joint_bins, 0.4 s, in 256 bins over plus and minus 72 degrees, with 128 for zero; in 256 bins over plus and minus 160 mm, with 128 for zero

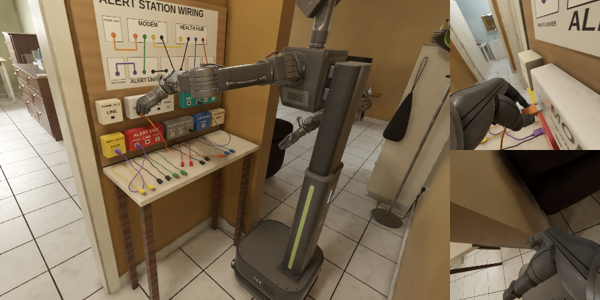R joints -50 42 0 109 97 -33 26, 208 -223 819, -3 94 -33, 70 -21 -68, 81, tips 13 -10 103, 18 89 104, 3 89 105, -11 90 102, -24 88 86. L joints 67 74 -77 97 -146 81 -47, 542 519 1061, 48 6 -88, 6 -100 -4, 4, tips 12 -28 104, 13 -51 105, 6 -38 53, -9 -36 47, -18 -35 43. Torso joints 830. Base. Camera -367 1015 1386, 58 -68 -44, -74 -67 7

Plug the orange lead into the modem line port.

128 128 128 128 128 128 128 255 128 128 128 128 128 128 128 128 128 128 128 128 128 128 128 140 125 115 124 132 129 132 0 129 123 125 130 134 125 128 128 128 128 128 128 128 128 128 129 128 128 128
